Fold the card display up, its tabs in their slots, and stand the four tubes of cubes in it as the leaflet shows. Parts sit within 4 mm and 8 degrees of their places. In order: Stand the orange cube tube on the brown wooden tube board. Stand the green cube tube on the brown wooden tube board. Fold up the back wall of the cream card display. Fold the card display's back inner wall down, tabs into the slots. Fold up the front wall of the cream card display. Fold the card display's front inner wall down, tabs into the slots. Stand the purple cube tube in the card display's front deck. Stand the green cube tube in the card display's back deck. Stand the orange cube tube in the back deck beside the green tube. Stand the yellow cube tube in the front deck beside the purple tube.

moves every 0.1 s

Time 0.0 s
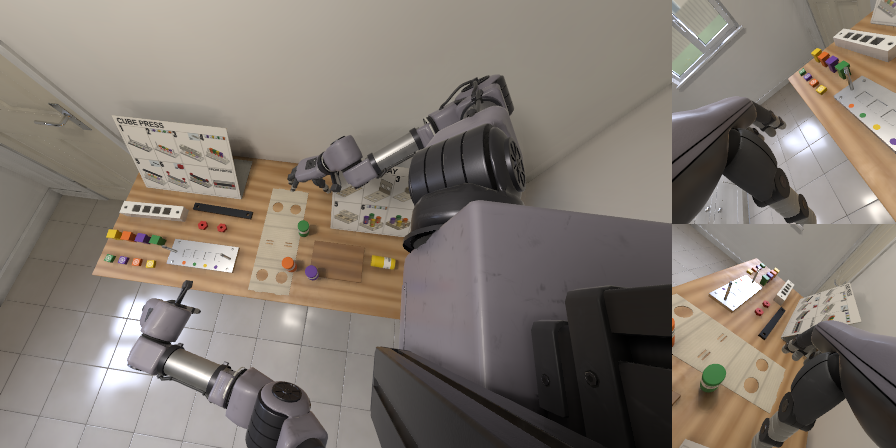C570 R481688347500600500401500514096t515488623i526605624m505606625r484606622l460602603e579606353 L385699254500600500599500486096t515512623i526395624m505394625r484394622l460398603e477634207

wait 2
Rr501490501l500498501
Rr504458494l505476507
Rr505437467l511447495
Rr503450447l512440467
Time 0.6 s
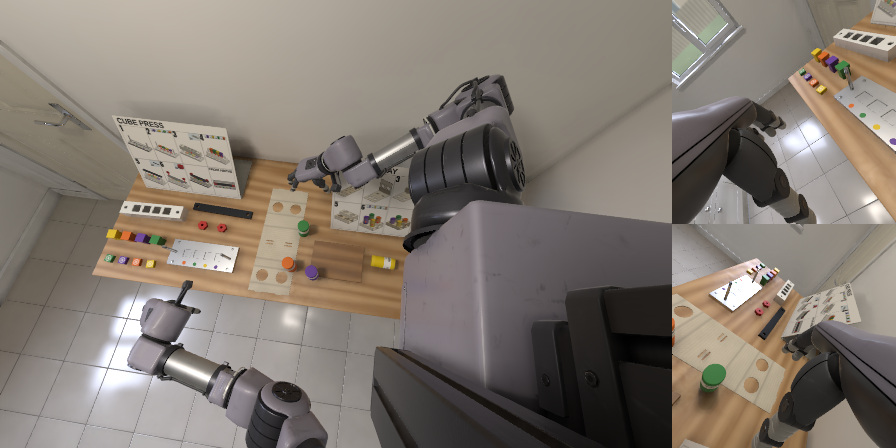C570 R481688347500600500401500514096t515488623i526605624m505606625r488561613l466573609e579606353 L385699254500600500599500486096t515512623i526395624m505394625r484394622l460398603e477634207

Rr501479458l507463454
Rr500497480l501491467
Rr500499494l499502485
Rr500500495l500501494
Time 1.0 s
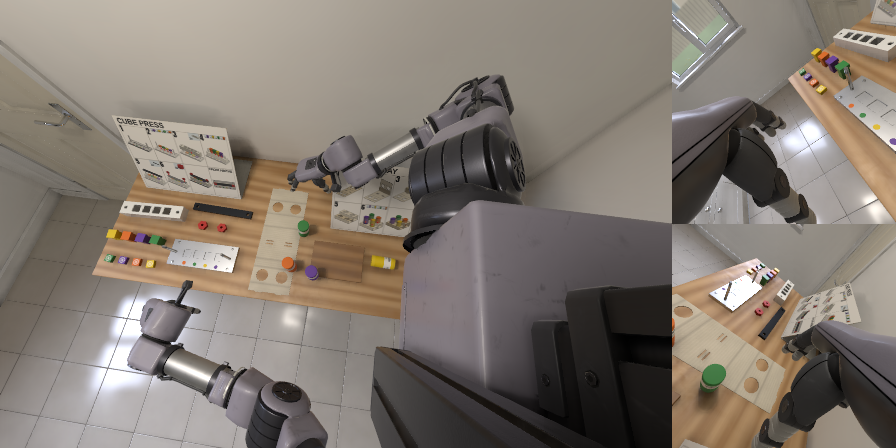C570 R481688347500600500401500514096t515488623i526605624m505606625r489539570l473538563e579606353 L385699254500600500599500486096t515512623i526395624m505394625r484394622l460398603e477634207

Lt507496501i500497499m500499500
Rr500501498 Lt537474501i501491496m500491499r500496499
Lt557443487i503475486m500478495r499486495l499495497
Lt549419466i504468477m500462483r497472485l498490493
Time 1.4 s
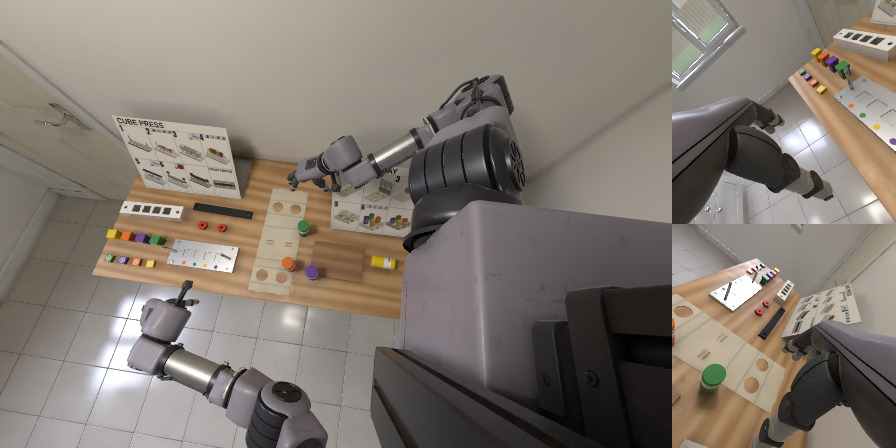C570 R481688347500600500401500514096t515488623i526605624m505606625r489540566l473537560e579606353 L385699254500600500599500486088t553487623i527385620m505383624r483388620l460397602e477634207

Lt509413453i503471476m500465479r497470480l496483486
Lt485441465i502485486l496484484
Li500497496r499491492l498493493
Lt490492497i500501501m500501500
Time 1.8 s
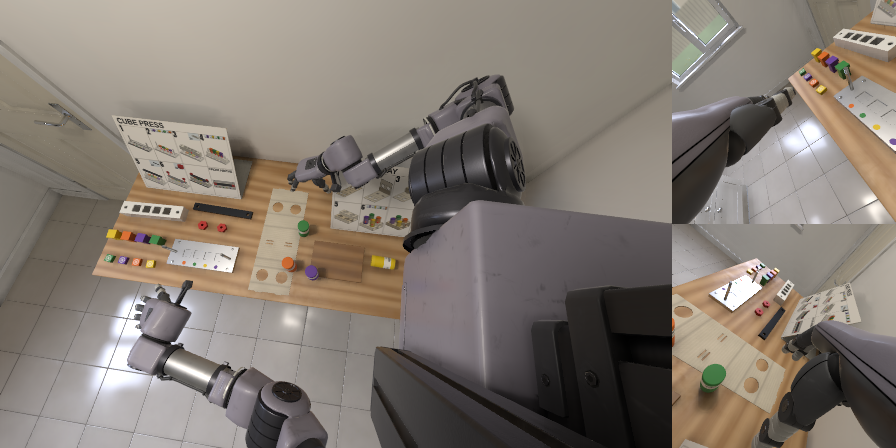C570 R481688347500600500401500514096t515488623i526605624m505606625r489540566l473537560e579606353 L385699254500600500599500486033t563401577i530359599m505348604r480358601l456381589e477634207

Lt494502506i499509508m500526518r501512510l500499499
Lt490511513i498515513m500582516r506560521l506525514
Lt482517516i497524518m500605475r509598491l514567507
Lt477517511i498521513m500575444r507585449l516579472
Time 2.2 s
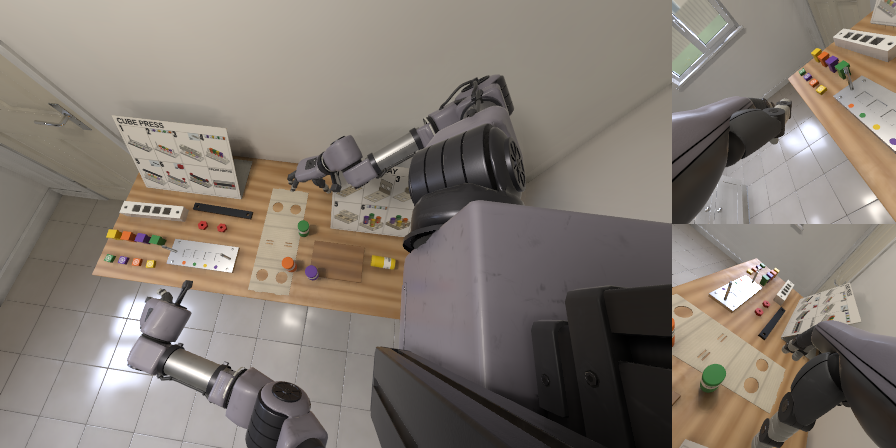C570 R481688347500600500401500514096t515488623i526605624m505606625r489540566l473537560e579606353 L385699254500600500599500486000t551409589i528375614m505433618r486422619l463413605e477634207

Lt484511505m500527448r502540440l510551450
Lt491505501i499507503
Lt497504502i500503501m500501493
Lt498502501m500500497
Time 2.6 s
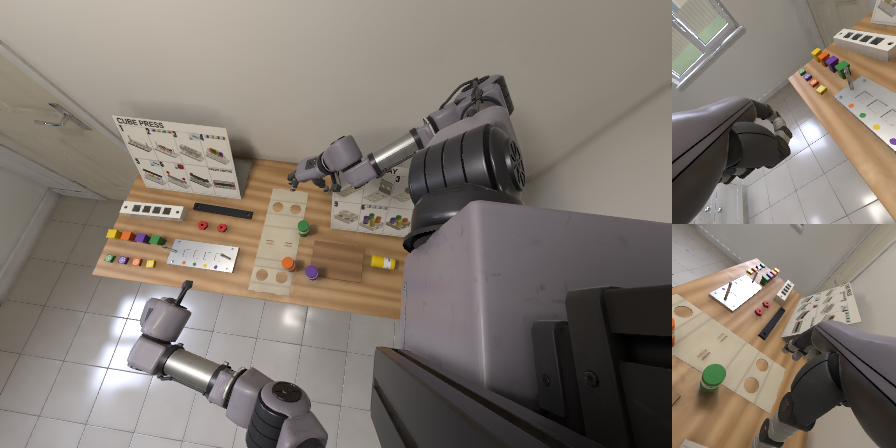C570 R481688347500600500401500514096t515488623i526605624m505606625r489540566l473537560e579606353 L385699254500600500599500486000t534421594i526389621m505460566r489462559l473464556e477634207

R496496500502498503500 L498503490497497501500l500500499
R490491500505496507500 L496509475493491503500
R486487498507494510500t500501500i500499500m500499500 L493511464490487505500
R484485496508493511500i500499500 L490508459489485506500
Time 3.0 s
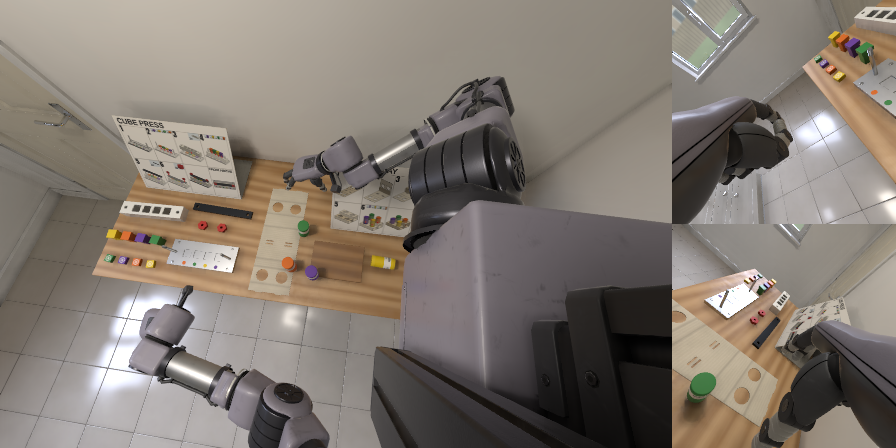C570 R477685347491599506401490508096t515488623i526605625m505606625r489540566l473537560e580607352 L383702244497600491600503498000t533422595i526390621m505460564r489462559l473464555e478635206

R484484494509492512500t500503501i500498501m500497500 L488504454488483509500
R485482492510491512500m500497500 L488502446487482511500
R489486489505492511500t500501500i500499500m500499500 L489497443486482514500
R491491486498495509500t500501500i500499500m500499500 L487489443486482517500
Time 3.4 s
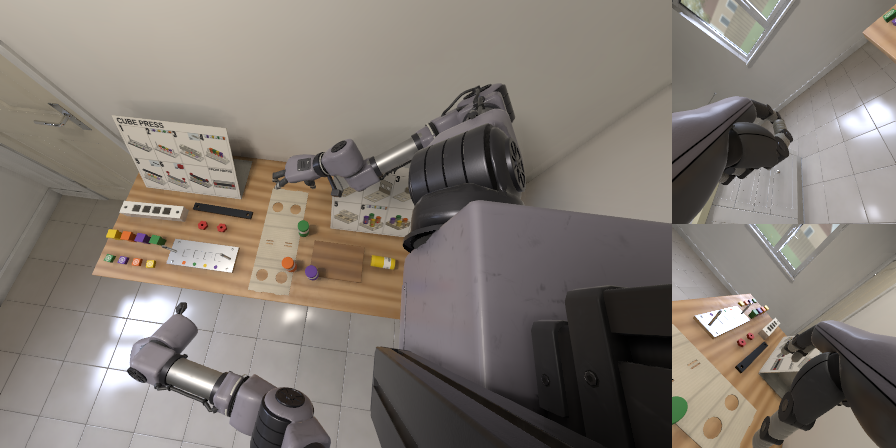C570 R470677344473595516404473494096t515491624i526603625m505603625r489540566l473537560e581609350 L377702222486595471596520521000t533422595i526390621m505460564r489462559l473464555e479636204

R494496485493497507500m500501500 L487481444486483520500
R494498484490498507500t500501500i500499500m500498500 L487475444486485522500
R495499484489498506500t500500501m500499500 L489470447486487523500
R495498483488499506500t500501500m500498500 L491464450486489526500
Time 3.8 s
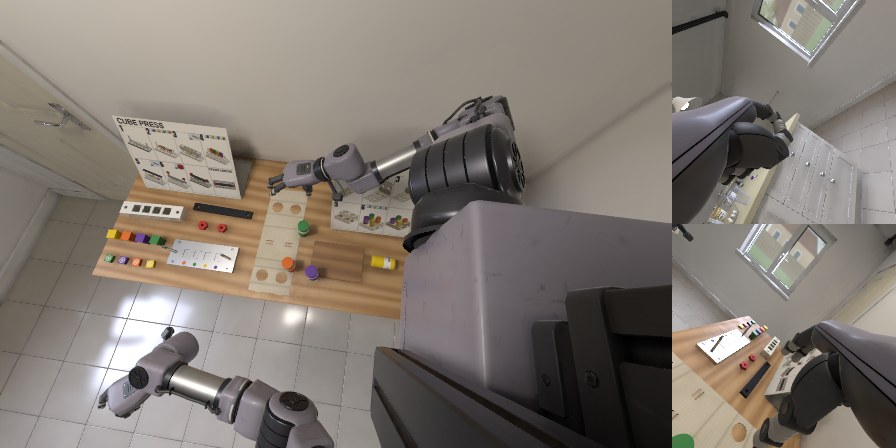C570 R467676337463593502407463494095t515491624i526602625m505602625r489540566l473537560e583614346 L371692197467580449577553534000t533422595i526390621m505460564r489462559l473464555e480638202

R495496483488499506500 L493456456486492527500
R496495483488498506500t500501500i500499500 L494449460486494528500
R496493484489498506500t500501500 L497445467486497529500
R497493485489498506500 L500443474486501530500
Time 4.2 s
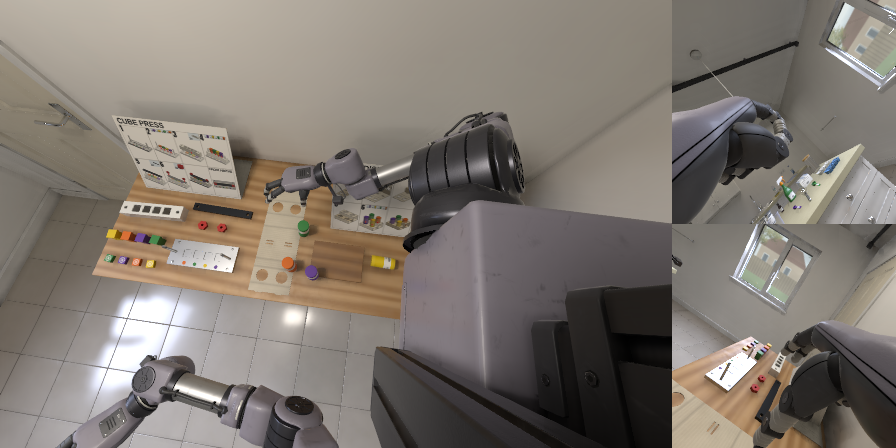C570 R465673329455588485411454500094t515492624i525601625m505601625r489540566l473537560e584618341 L368670179445550433546585526000t533422595i526390621m505460564r489462559l473464555e483641200

R498492485488498506500t500501501i500499501m500499500 L504440483485505531500
R498491485488498506500t500506502i500496501m500497500r500500499l500500498 L506438492485507530500
R497490485488498507500t500501500i500499500m500498500r500501500l500500499 L508437502484511529500
R497490485489498506500t500501500i500499500m500498500r500501500 L510443509483514527500
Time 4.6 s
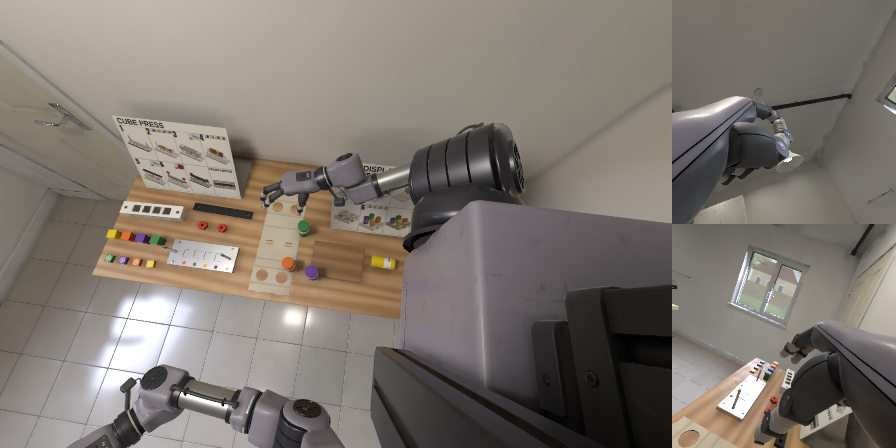C570 R463669321447579469416446506087t515496625i525598626m505599625r489540565l473537559e585622336 L369641175425507434506600503000t533422595i526390621m505460564r489462559l473464555e487643198

R498489485489498506500t500508501i500496500m500495500r500500498l500500499 L512448517482517526500
R498489486489497506500t499500500i500501500m500499500r500499500l500500501 L512452525482520523500
R499489486489497506500t500504500i500498500m500498500r500499500l500501500 L515456533481522520500
R500489487489497506500t500494499i500502500m500501500r500500501l500500501 L518461539480524517500
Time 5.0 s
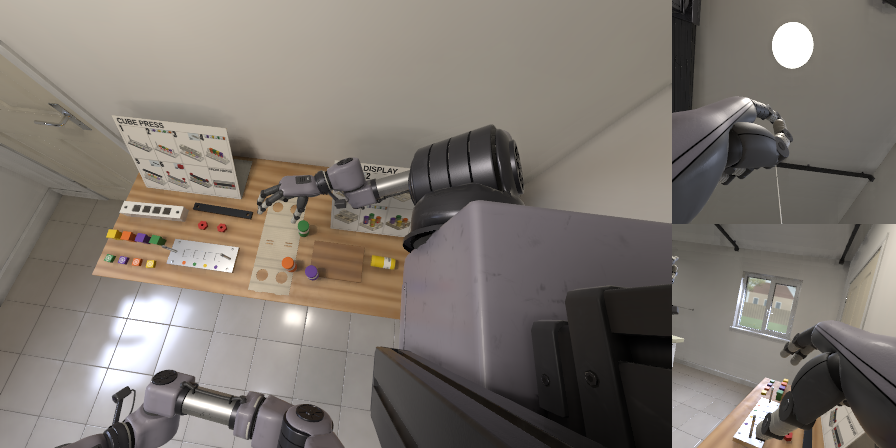C570 R462664314442568454420441512084t515498625i525598626m505597625r489540565l473538559e586625332 L374619187415465461470594481000t533422595i526390621m505460564r489462559l473464555e488644195

R502489487490497506500t500497499 L521469543480526514500
R503489486491496506500t500496499r500500501 L522478546479527511500
R504492482497493507500t500499500i500501500m500499500 L523486547478527508500
R506497476506490507500t500507501i500497500m500495500r500500499l500500499 L522495547477526504500
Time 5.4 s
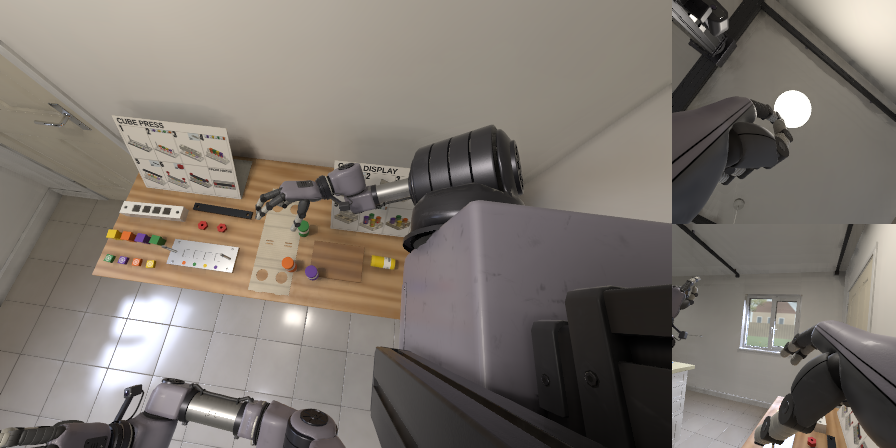C570 R463659307440557444426435513088t515495625i525599626m505597625r489540566l473537559e586629327 L384608208416447508447580471000t533422595i526390621m505460564r489462559l473464555e490646193

R507501472511489506500t500502500i500500499m500499500r500501500l500501500 L521504546477525501500
R508504469513487505500i500499500m500499500r500500501l500500501 L521511545476525498500
R509507468513487504500t500505500i500497500m500497500r500500499l500500499 L522518542475524495500
R510510468514487503500t500499499i500498500m500501500r500499500l500499500 L524524541474523492500
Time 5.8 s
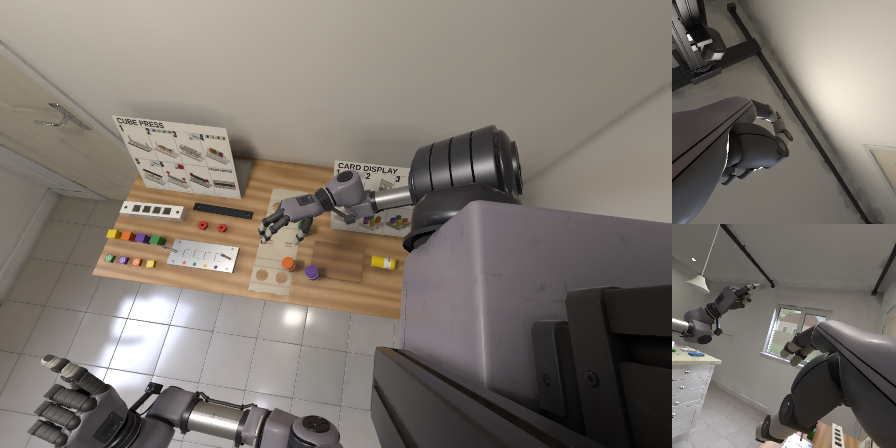C570 R467661294445562444431429488081t515499625i525596626m505594625r489540566l473538560e586632321 L393612229425460553438570465000t533422595i526390621m505460564r489462559l473464555e491647190

R512514469514486502500t500501500m500499500 L525531539473522489500
R512516472513486500500t500498500m500501500r500500501l500500501 L523535535473519487500
R513518474513487499500t500501500m500499500 L522539529473516485500
R515521476513487499500t500506500i500497500m500497500r500501499l500501499 L521544525473514484500
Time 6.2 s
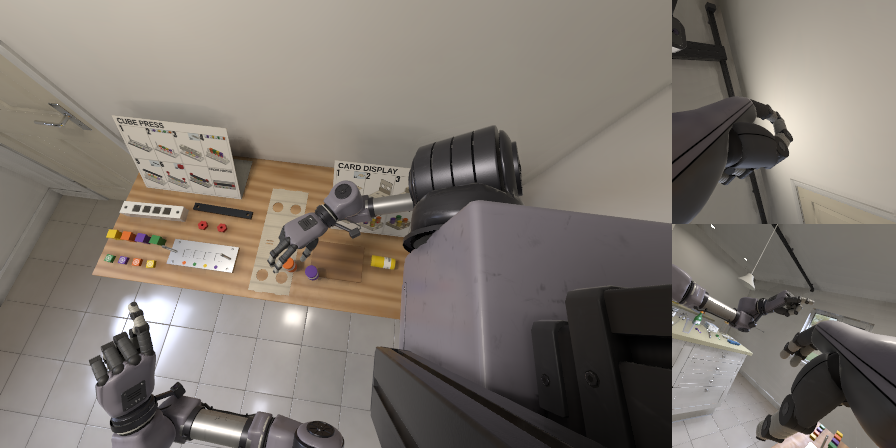C570 R472668281455573449437433461080t515499625i525595625m505594625r489540566l473537560e585635317 L404628246440500580440566455000t533422595i526390621m505460564r489462559l473464555e493648187

R517524478514487498500t500500499i500499500m500499500r500501500l500501500 L521549518472512482500
R517525481514488497500t500502500i500498500m500498500 L520552511472509481500
R518526483514488496500t500498500m500501500r500500501l500500501 L519555504471506480500
R519527485514488495500t500501500i500498500 L516556497471503480500
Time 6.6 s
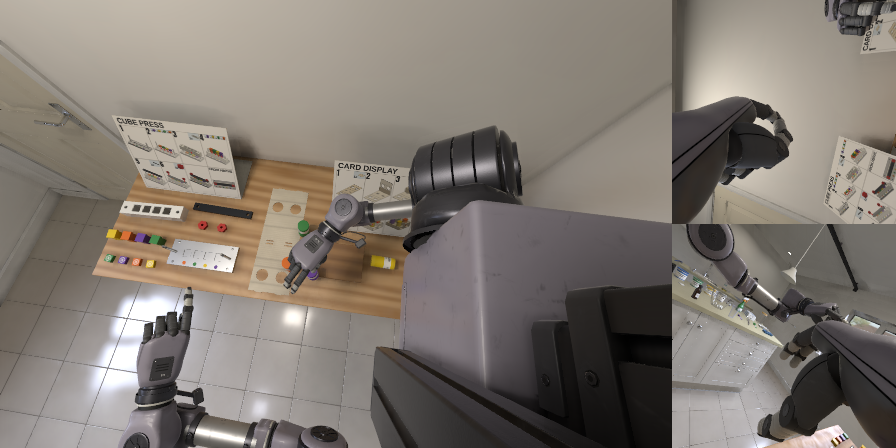C570 R481679273466584458444446437075t515502625i525593625m505592625r489541566l473538560e585637312 L414653251458548577451559436000t533422595i526390621m505460564r489462559l473464555e495649185

R519528487513489494500t500499500m500501500 L514553491471500481500
R519529488513490494500i500499500 L515551487471497481500
R518529491514490493500t500501500m500499500 L515549484472495481500
R516528495514491493500t500500499 L512545480473493483500
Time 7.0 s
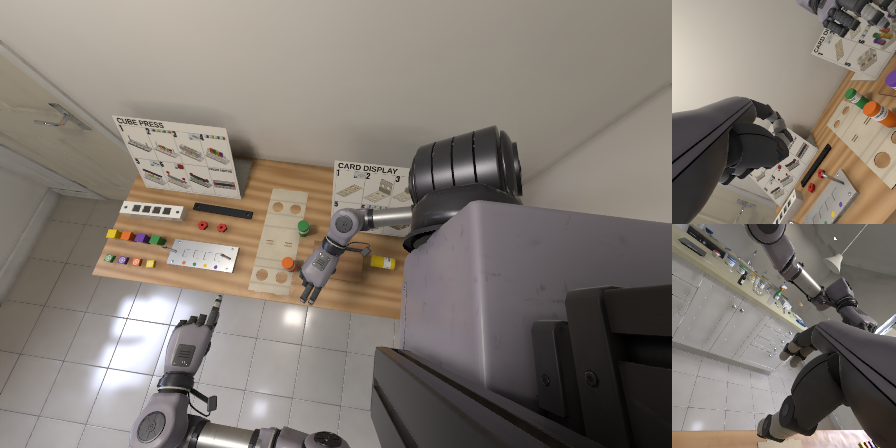C570 R489692268480594472451465420076t515501624i525592625m505592625r489540566l473538560e584638308 L421677245475585547468538413000t533422595i526390621m505460564r489462559l473464555e496650182

R514525499513492493500t500502500i500499500 L510539478475491485500
R513523501511493493500t500507501i500496500m500496500r500500498l500500498 L511535477477491487500
R512520502510494493500t500501500i500499500m500499500r500499500l500499500 L510530477479491489500
R512517502510495494500 L508525477481490491500
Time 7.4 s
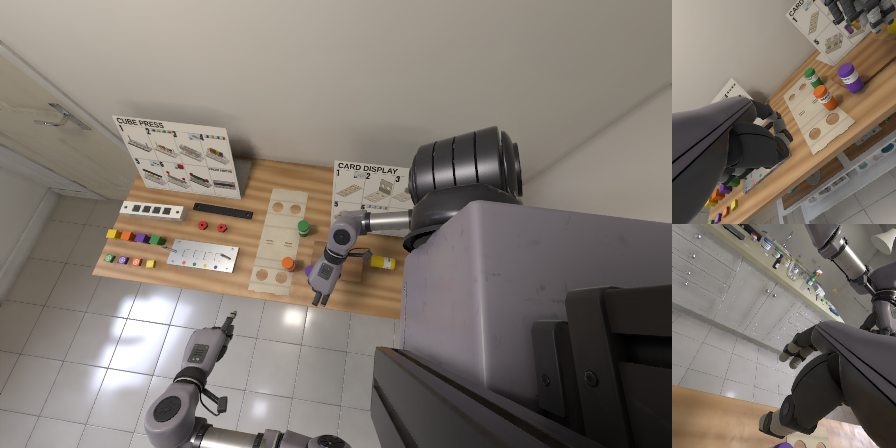C570 R496703268492599487458485411069t515506625i524589625m505590625r489540565l473538559e583640305 L426694234490599511486510401000t533422595i526390621m505460564r489462559l473464555e498650181

R511516502509496494500i500501500m500501500r500500501 L507522477482490493500
R511516503509496494500t500499500 L506520477483490494500
R507512503506497496500 L504513483488493496500
L502506492495497498500
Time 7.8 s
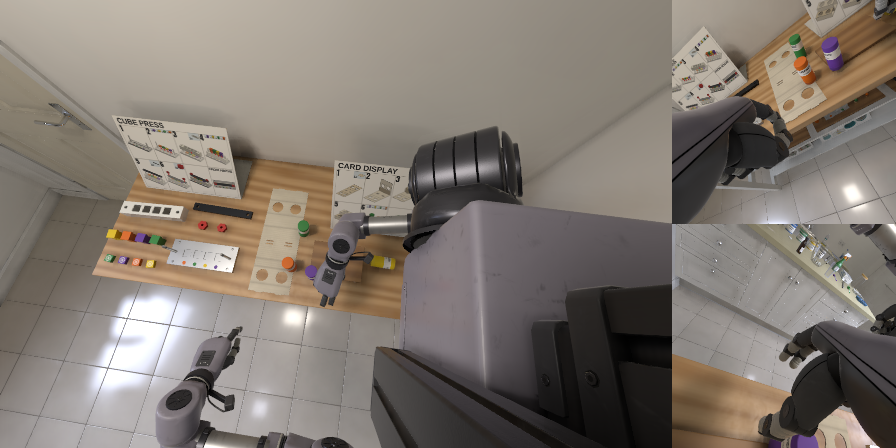C570 R500709270500600499462499407072t515503624i524590625m505590625r489540566l473537560e582641302 L429702223499599487500487401000t533422595i526390621m505460564r489462559l473464555e500651180

hold
hold
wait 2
B500500499
B503501494
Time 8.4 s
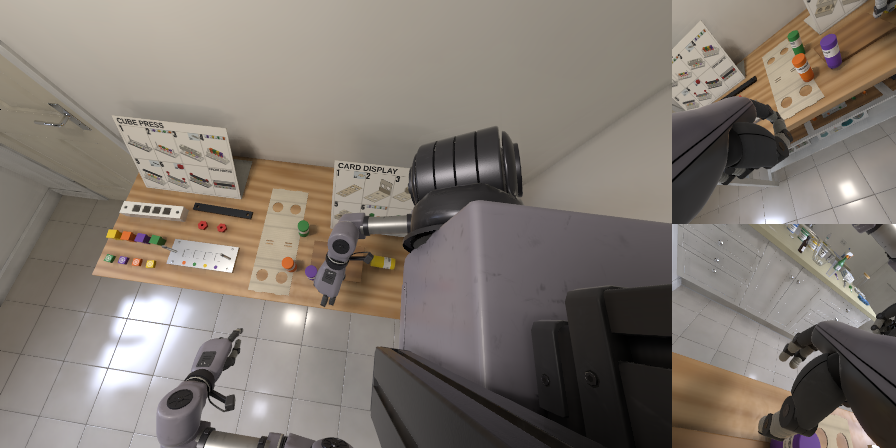C570 R500710270500600500462500407072t515503624i524590625m505590625r489540566l473537560e582641302 L429702223500599486500486401000t533422595i526390621m505460564r489462559l473464555e500651180

B508503484
B514505473
B519507463
B524508453
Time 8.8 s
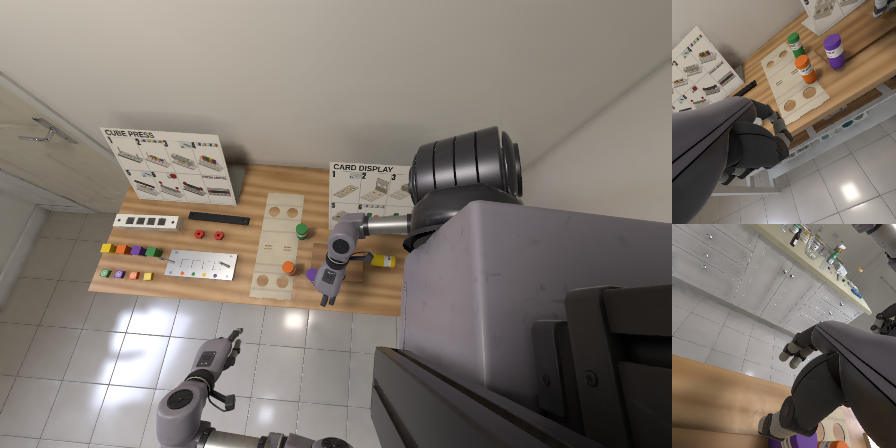C570 R500710270500600499462500407072t515503624i524590625m505590625r489540566l473537560e582641302 L429702223500599486500486401000t533422595i526390621m505460564r489462559l473464555e500651180

B529509445
B532510438
B536511431
B537511427
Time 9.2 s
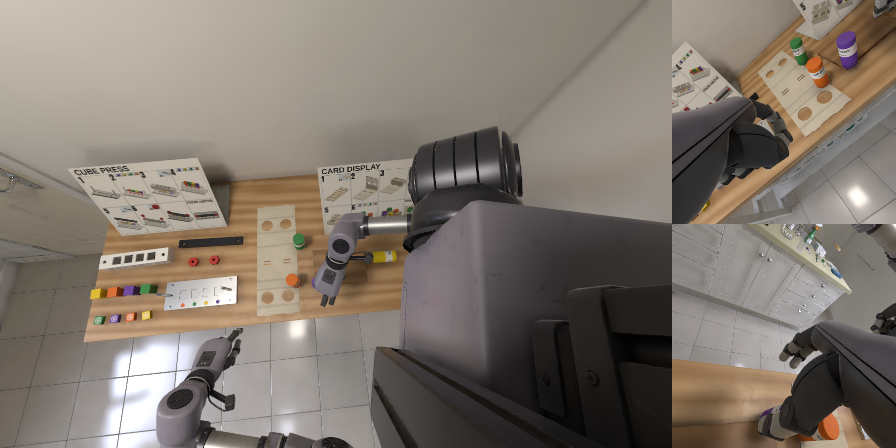C570 R500710270500600499462499407072t515503624i524590625m505590625r489540566l473537560e582641302 L429702223500599486500486401000t533422595i526390621m505460564r489462559l473464555e500651180

R500500500501500500500 B539512423
R500500500 B540512422
B541512420
B540512423
